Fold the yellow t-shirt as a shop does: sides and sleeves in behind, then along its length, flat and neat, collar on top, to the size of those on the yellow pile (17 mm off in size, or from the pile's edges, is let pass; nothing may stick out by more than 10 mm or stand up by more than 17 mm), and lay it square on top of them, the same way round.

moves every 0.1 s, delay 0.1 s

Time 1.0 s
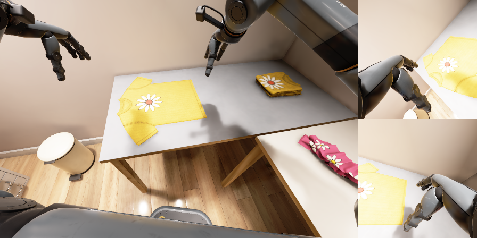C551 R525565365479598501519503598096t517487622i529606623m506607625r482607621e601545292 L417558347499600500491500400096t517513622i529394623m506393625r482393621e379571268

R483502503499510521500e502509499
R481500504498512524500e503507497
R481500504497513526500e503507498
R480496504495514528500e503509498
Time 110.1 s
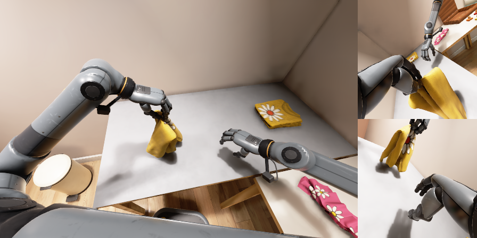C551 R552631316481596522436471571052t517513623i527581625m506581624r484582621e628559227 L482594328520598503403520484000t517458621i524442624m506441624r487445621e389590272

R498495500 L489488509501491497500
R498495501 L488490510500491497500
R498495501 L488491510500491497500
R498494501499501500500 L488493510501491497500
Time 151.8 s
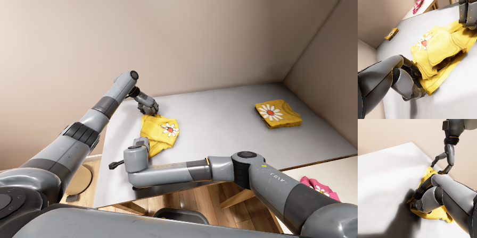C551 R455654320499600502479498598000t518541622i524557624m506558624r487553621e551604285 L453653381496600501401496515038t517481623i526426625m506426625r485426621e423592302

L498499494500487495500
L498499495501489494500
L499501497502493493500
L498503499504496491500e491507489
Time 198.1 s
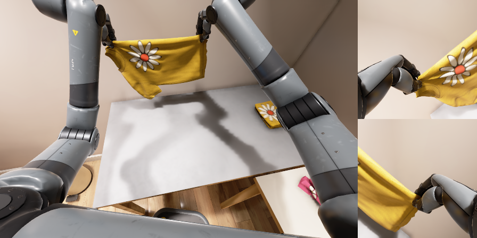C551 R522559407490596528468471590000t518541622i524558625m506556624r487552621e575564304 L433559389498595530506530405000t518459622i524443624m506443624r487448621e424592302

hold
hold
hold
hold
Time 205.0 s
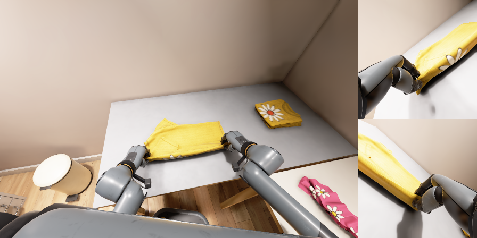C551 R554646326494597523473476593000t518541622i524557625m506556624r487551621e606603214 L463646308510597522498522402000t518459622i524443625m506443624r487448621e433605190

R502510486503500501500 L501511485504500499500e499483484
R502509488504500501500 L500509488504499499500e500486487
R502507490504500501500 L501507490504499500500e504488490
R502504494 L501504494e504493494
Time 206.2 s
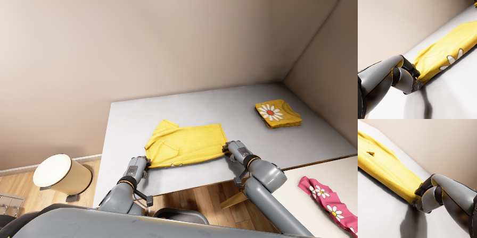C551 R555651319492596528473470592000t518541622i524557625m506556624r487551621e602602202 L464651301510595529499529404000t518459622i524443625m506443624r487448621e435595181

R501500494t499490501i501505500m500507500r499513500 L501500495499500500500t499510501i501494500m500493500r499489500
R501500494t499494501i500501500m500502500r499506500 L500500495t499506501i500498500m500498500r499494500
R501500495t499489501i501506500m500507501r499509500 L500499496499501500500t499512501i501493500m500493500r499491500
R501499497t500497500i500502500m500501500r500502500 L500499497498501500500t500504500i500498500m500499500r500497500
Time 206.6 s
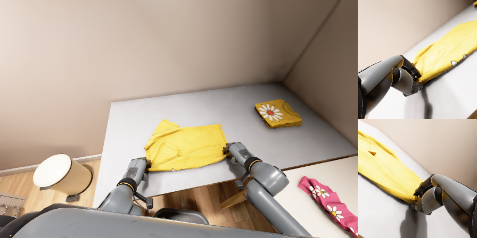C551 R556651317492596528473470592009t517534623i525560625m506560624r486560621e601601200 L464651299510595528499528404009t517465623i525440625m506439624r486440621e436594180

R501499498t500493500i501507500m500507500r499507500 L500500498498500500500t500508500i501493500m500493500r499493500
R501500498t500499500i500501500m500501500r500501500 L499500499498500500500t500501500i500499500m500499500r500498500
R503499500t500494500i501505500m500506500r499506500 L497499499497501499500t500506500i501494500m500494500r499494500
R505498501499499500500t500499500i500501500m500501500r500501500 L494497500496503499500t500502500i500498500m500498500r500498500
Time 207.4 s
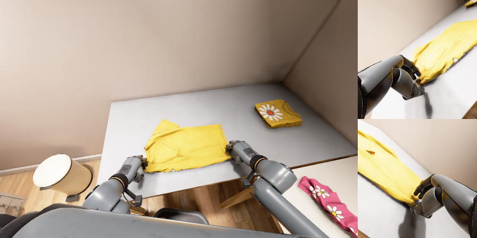C551 R560649317492596525471474592028t517525624i526569625m506569624r485569621e607596202 L460649298514598517491518402030t517476623i526430625m506430624r485430621e419593184

R507495502498499499500 L490495502496504500500e415463561
R506495503498499499500 L491495502497504500500e426451571
R507496503498499499500t500499500m500501500 L491495502497503500500t500501500e440441578
R509495503497499500500 L490495503497503500500e458435579
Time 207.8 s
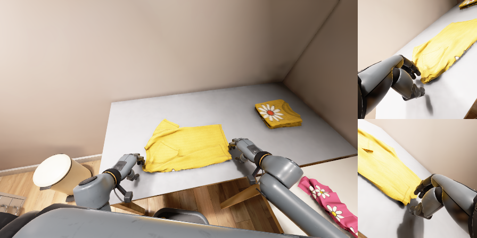C551 R564647318493597522469477592034t517522624i526572625m506572624r485573621e613591205 L456647298516598511484513402034t517478623i526428625m506428624r485427621e385578208

R509494503497499500500t500499500i500501500r500501500 L489494504497503500500t500501500i500499500m500499500r500499500e476436569
R507493505497499499500 L489493505e491448549
R505493506497500499500t500499500m500501500 L491493505t500501500e499462534
R504492508497500499500 L492493507499500500500e502472523
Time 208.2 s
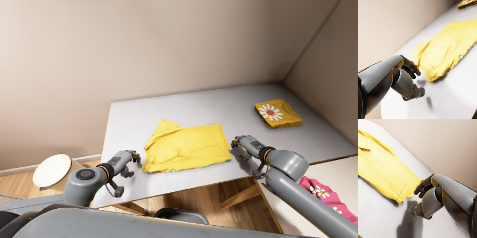C551 R567644319494598518467481593035t517521624i526573625m506573624r485573621e617586209 L452644299516598507481510402035t516479623i526427625m506427624r485427621e372553236

R503492511498500499500t500499500i500501500r500501500 L493493510499500501500t500501500i500499500m500499500e502477518
R503493513498500499500 L493492514e504479517
R503493515497500499500t500499500 L493492516500500501500t500501500r500499500e505480517
R502493518497500499500 L493493517499500502500e505482516
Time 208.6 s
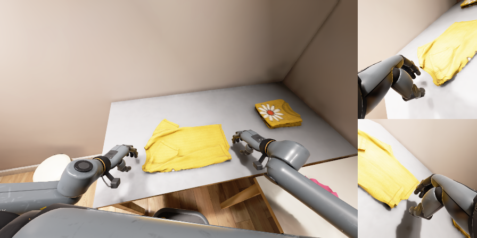C551 R568641324495599514467485593037t516520624i526574625m506574624r485574621e620584216 L449641304515599506481509402037t516480623i526426625m506426624r485427621e373542245

R500492520498500499500t500499500m500501500 L492492519499499502500
R499492522498500499500 L492492522500499502500
R499492523498500499500 L493492523500499502500
R498492525498500499500 L493492525500499502500
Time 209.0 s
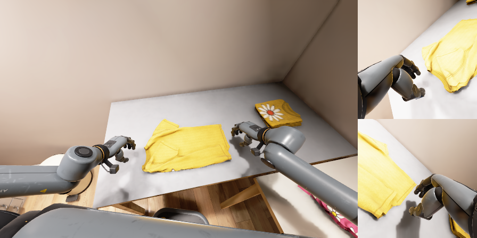C551 R568638333497599510467489594038t516520624i526574625m506575624r485574621e622584226 L445638313513599505482507402038t516480623i526426625m506426624r485426621e375535251

R498492527498500499500i500501500r500501500 L492492526500499502500t500501500i500499500m500499500
R497492528498500500500 L492492528500499503500
R496492529498500500500 L493492530500499503500
R496492530498500499500 L494492531500498503500
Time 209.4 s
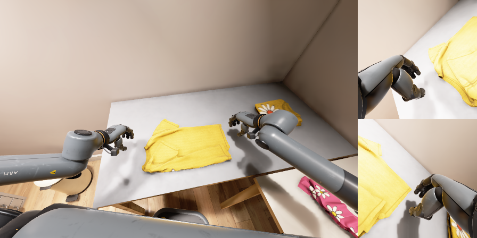C551 R567635345497600507467493594039t516519624i526575625m506575624r485575621e621585238 L442635325509600504483506402039t516481623i526425625m506425624r485426621e375538251

R495493529 L494493529500498503500
R497495519 L497496518
R499498506500501500500
L500499500
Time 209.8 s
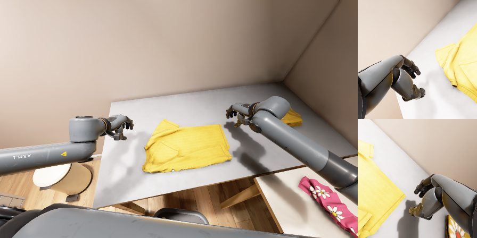C551 R566633354498600505467495594039t516519624i526575625m506575624r485575621e618587249 L440633334506600504484505401039t516481623i526425625m506425624r485426621e374546252

hold
hold
hold
hold
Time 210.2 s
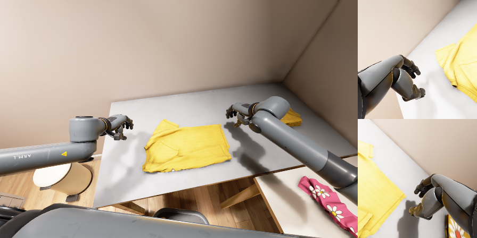C551 R565633354498600505467495594039t516519624i526575625m506575624r485575621e618587250 L439633335506600504485505401039t516481623i526425625m506425624r485426621e373547252

R501500501 L500500500
hold
R500500500
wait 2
R500498500e502495501 L500498500
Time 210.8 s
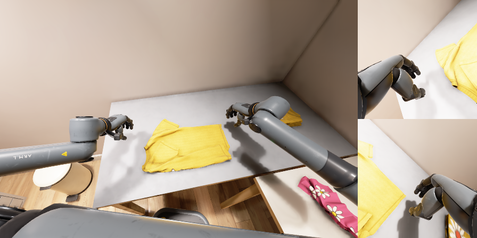C551 R566633354498600505467495594039t516519624i526575625m506575624r485575621e618587250 L439633335506600504485505401039t516481623i526425625m506425624r485426621e373547252

R500492500e502489501 L500492500e500491501
R500483500e501483500 L500483500e500483501
R500477500e500478500 L500476500e500476500
R500473499e501476500 L500473499e501471501
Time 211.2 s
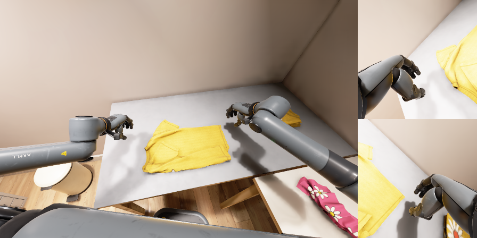C551 R566632354498600505467495594039t516519624i526575625m506575624r485575621e618586250 L439632335506600504485505401039t516481623i526425625m506425624r485426621e373546252

R500475499e501477500 L500476499e501473501
R500479500e500479500 L500480500e500479500
R500480501e500479500 L500479500e500480500
R500481501e499479500 L500480500e499482499
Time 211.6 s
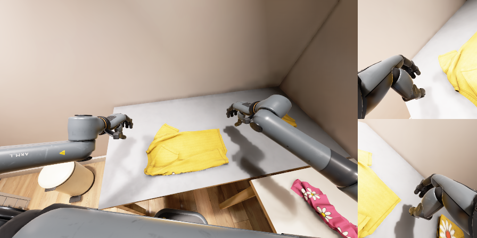C551 R565631354498600505467495594039t516519624i526575625m506575624r485575621e618586250 L439631335506600504485505401039t516481623i526425625m506425624r485426621e374544253

R500487500e499483499 L500487499e499491499
Re499492499
hold
R500500500
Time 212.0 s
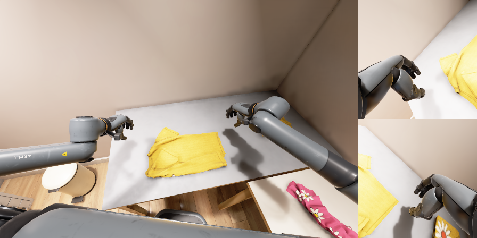C551 R566633355498600505467495594039t516519624i526575625m506575624r485575621e618587251 L439633335506600504485505401039t516481623i526425625m506425624r485426621e373547253

hold
hold
R488501500500498500500i500499500m500499500r500499500 L504505494499500501500r500501500
R476503500500497500500m500500501 L507511489499501501500t501496500i500503500m500501500r500503499
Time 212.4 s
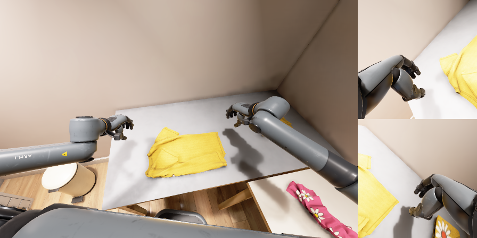C551 R566633354498600505467495594039t516519624i526575625m506575624r485575621e618587250 L439633335506600504485505401039t516481623i526425625m506425624r485426621e373547252

R470504501500496500500t500501500m500499500 L508513487499501502500t501498500i500502500m500502500
R471505501500496500500r500499500 L508513486499501502500m500501500r500504500
R472505501500496500500t501505499i500497499m500498499 L509513486499501501500t500494499i500504499m500502499
R472506500500496500500t500501500i500498500m500498500r500498500 L509512487499501501500t500497500i500505500m500504500r500503500
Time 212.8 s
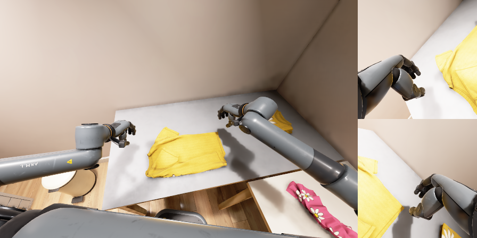C551 R554635355498600505462495592038t516520624i526574625m506574625r485574621e614591255 L443638329503600503483503401035t517479623i526427625m506426624r485429621e373554251

R471506500500496500500t500504500i500498500m500499500 L509512488499501502500t500497500m500504500
R471506501500496500500t500500501m500499500 L508511488499501502500t500498501i500503501m500504501r500503500
R471507502500496500500t500503500i500499500 L508511489499501501500t500500501i500499500m500501500r500502500
R471507502500496500500t500499500i500501500r500499500 L508511489t500497500i500503500m500501500r500502500
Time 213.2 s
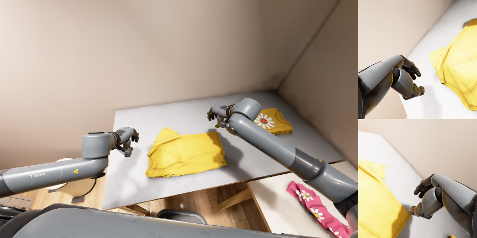C551 R542637355498600504457495590032t517523624i526572625m506572625r485572621e609595260 L446643324501600501482502402027t517475623i525432625m506430624r486432621e373562250

R472507501500496500500i500499500m500499500 L508510489499500501500t500499500m500502500
R472507501500496500500t500499500i500501500m500501500r500499500 L507509489t500498500i500502500m500501500r500502500
R471508501500496500500i500499500m500499500 L508508490499500500500t500493499i500504499m500503500
R471507502501496501500t500501500i500499500m500498500r500499500 L507508491499500500500t500497500i500502500m500504500r500502500
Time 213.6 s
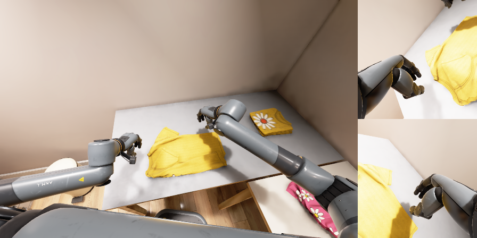C551 R529640355498600504451496587033t517523624i526571625m506572624r485571621e602599265 L450647319500600500482500402023t517473624i525434625m506432625r486434621e374568248

R471508502501495501500t500504500i500498500m500499500 L507508491t500498500i500502500m500501500
R472508502500495500500t500501500m500499500r500499500 L507508491499501500500m500502500r500502500
R471509502500495500500t500503500i500498500m500499500 L507508491t500499500i500501500
R471510502500495500500t500499500i500501500m500501500r500499500 L507508492499500501500t500494498i500503499m500503499r500502500
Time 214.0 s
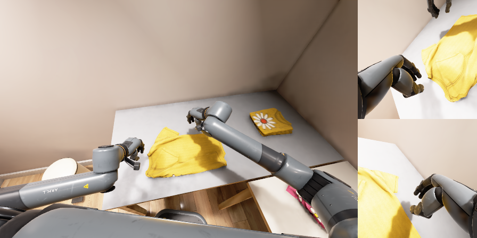C551 R517644356497600504446495584029t517525624i526570625m506571624r485571621e595602270 L453651315500600499481499402018t517470623i525437625m506435625r486436621e375573247

R471509503500496500500i500499500m500499500 L507508492t500499500i500501500m500501500
R471510503500496500500t500499500i500501500m500501500 L507507492499500500500t500496499i500502499m500501499
R471511503500495500500i500499500m500498500 L507506492t500502501i500500501m500501500
R471512502499495500500i500499500r500499500 L506506492499500500500t500500501i500501500m500501500r500501500
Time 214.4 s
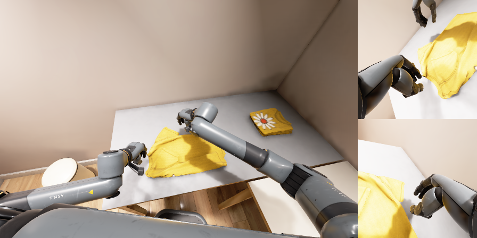C551 R504648357498600504440496580029t517524624i526570625m506570624r485570621e586604275 L456654312499600498481498402013t517467623i525438624m506437624r486438621e377578246

R471511503500495500500t500504499i500498500m500499500 L506506493499500500500t500496499i500503499m500501500
R471512503500495500500t500501500i500499500m500499500 L506506493499500500500t500501500i500501500m500500501r500501500
R472512503500495499500t500504500i500499500 L507506493499500500500t500497499i500502500m500501500
R471513503500495499500t500499500i500501500m500501500 L507505494499500500500t500502501i500499501e502506502
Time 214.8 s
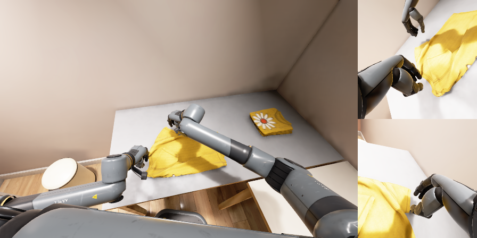C551 R491654359498600502434497575026t517526623i525568625m506569624r485569621e577604280 L459656309499600497481497402009t517465623i525441624m506438624r486439621e378582245

R471512504500495500500t500499500i500499500m500499500 L506504495499500500500t500498500i500501500
R473512503499495500500i500499500 L505504495499500500500t501492498i500503499m500502499
R484507502i500499500m500499500 Lt500501500i500499500m500501500
Lt500503501
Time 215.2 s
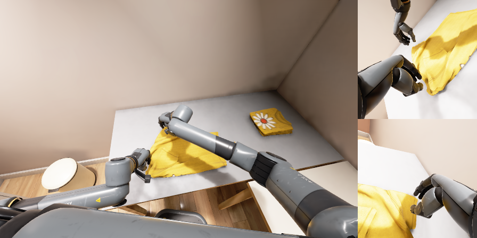C551 R479659360499600501428498570026t517526623i525568625m506568624r485569621e566603285 L462658306499600495481495402007t517464623i525441624m506439624r486439621e379585245

R500500500 Lm500500501
hold
hold
R501505502t500501500i500499500m500498500r500498500 L495500499503505499500t500502500i500498500m500499500r500499500
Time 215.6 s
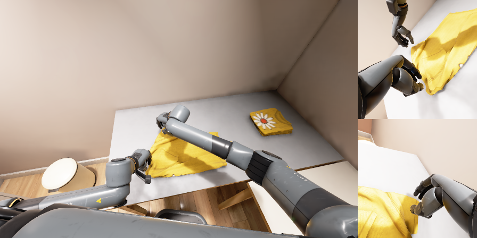C551 R478660360499600501428498569026t517526623i525567625m506568624r485569621e564603285 L462658306499600495481495402011t517467624i525440624m506439625r486439621e379585245

R501509504t501503500i500498500m500499500r500497500 L490500498506511498500t500503500i500497500m500497500r500498500
R501510504t500501500m500498500 L488500497507513498500t500503500r500497500
R500509504t500502500i500499500r500497500 L489500497507513498500t500503500i500498500
R501509504t500506498i500497499m500498499 L490500497507513497500t500503500i500498500m500498500r500497500
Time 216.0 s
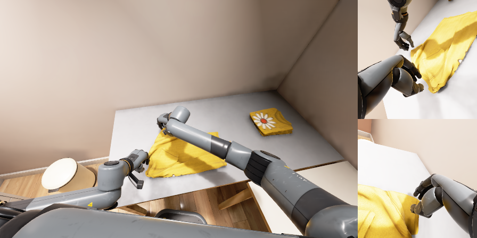C551 R478663361499600501428498569022t517528623i525566625m506567624r486566621e563603285 L458658306501600502469502405015t517469624i525437624m506437625r486437621e376577242

R501509504t500503500i500497500m500497500r500498500e498498503 L491500498507513497500i500498500m500498500
R501509503t500502500i500498500m500499500e498498502 L492500498507513496500t500503500i500497500m500497500r500497500
R501508502t500498502i500500501r500499500 L493500498506513496500
R500508501t500499500 L494500498505513496500t500502500i500497500m500497500r500498500
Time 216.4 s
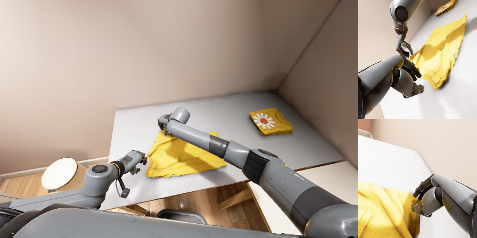C551 R478667363499600501428498569016t517531623i525563624m506564624r486564621e561603286 L455658305507599512451514414021t517472624i525435624m506435625r486434621e374569238

R500508501t501506499i500496499m500498500 L496500499505512496500t500502500r500498500
R500507500t500502499i500498499m500500501 L497501499505512495500t500502500i500498500m500498500r500498500
R501506500t500506499i500496499m500499500 L498501500505513495500t500503500i500498500m500498500r500498500
R501506500t499497501i500502501 L497502499505513495500i500498500m500498500r500498500
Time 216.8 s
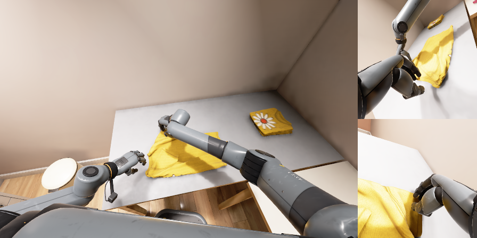C551 R478670363499600501428498569013t517533623i525561624m506564624r486563621e560603286 L453659304515597518437523426026t517474624i525432624m506432625r485432621e376571228

R500507500m500499500 L498502500504513495500t500502500i500498500m500498500r500498500
R500506500500499500500 L498504500504513494500t500502500i500498500m500498500r500498500
R500505500 L498504501504513494500t500502500i500498500m500498500r500498500e514523487
R500503500 L498505500504513494500t500502500m500498500r500498500e512520494
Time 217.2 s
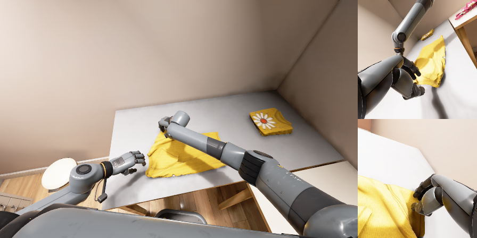C551 R478673363499600501428498569015t516531624i525563625m506563625r486563621e559604286 L452660304526594520426533442031t517477624i526429624m506429625r485429621e381581218

L499505500504513494500t500502500i500498500m500498500r500498500
L499506500504513493500t500502500
R500501500 L499507501503513493500t500502500i500498500m500498500r500498500
L498507501502513493500
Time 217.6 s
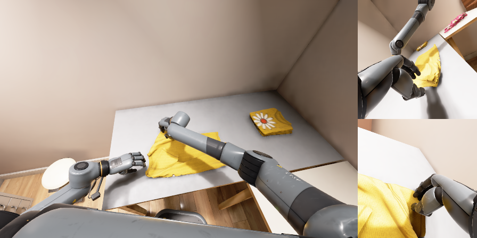C551 R478674363499600501427498569016t516531624i525563625m506563625r486563621e558604286 L452662304539590519419543459035t517479624i526427624m506427625r485427621e386589217

L498507501503513493500t500502500
Rt501500500 L499508501503513493500i500499500m500499500r500499500
L499507501502513494500
L499504501501508497500
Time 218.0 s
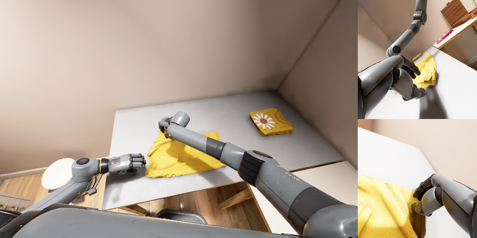C551 R478674363499600501427498569016t516531624i525563625m506563625r486563621e558604286 L452665304552584514419554478039t517481624i526426624m506426625r485425621e388595224

hold
hold
hold
Ri500500499
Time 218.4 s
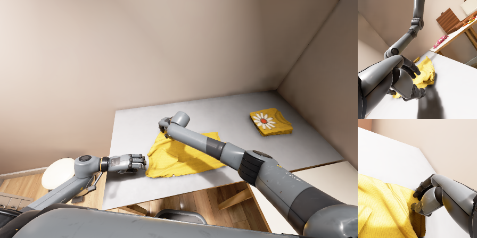C551 R478674363499600501427498569016t517531624i525563625m506563625r486563621e558604286 L452666304555583511419556484039t517481624i526425625m506425625r485425621e388596227

L501500501
L510497500
L522494499499500501500
Ri500500501 L527493498499500502500
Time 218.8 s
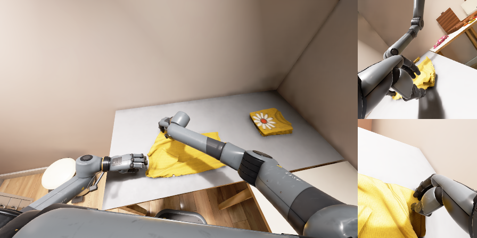C551 R478674363499600501427498569016t517531624i525563624m506563625r486563621e558604286 L455665304555583511419556484040t517481624i526425625m506425625r485425621e388596227

L527494499500500503500
L524496499
L521497499499500501500
L518498499499500501500
